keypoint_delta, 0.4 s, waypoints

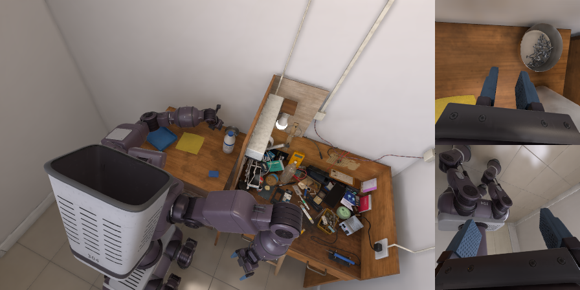R 199 1215 174, -43 87 -26, 37 -9 -93, 94. L 83 1072 956, 33 88 34, 84 -11 -54, 30. Camera 2006, 6 80 60, 100 -8 0

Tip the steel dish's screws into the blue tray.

R500500501499499500499499500 L542512518500500500500500500
